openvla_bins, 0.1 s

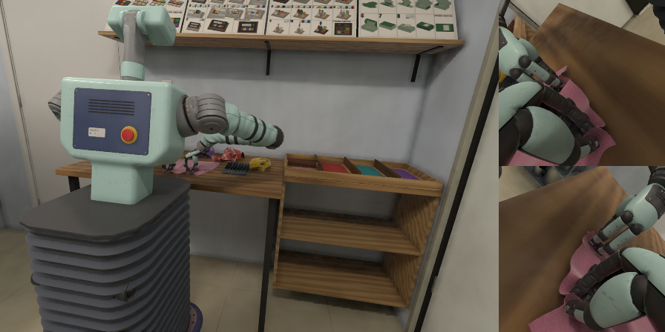R -272 24 1148, -6 96 27, -98 -11 17, 0, tips 13 36 103, 17 47 104, 3 47 103. L -389 16 1154, -6 96 27, -99 -9 10, 0, tips 13 -35 103, 18 -46 104, 3 -46 104. Base. Camera 1158, 6 -96 -27

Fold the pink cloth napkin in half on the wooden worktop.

128 126 124 128 128 128 0 128 128 128 128 128 128 128 128 128 127 126 125 128 128 128 0 128 128 128 128 128 128 128 128 128 128 128 128
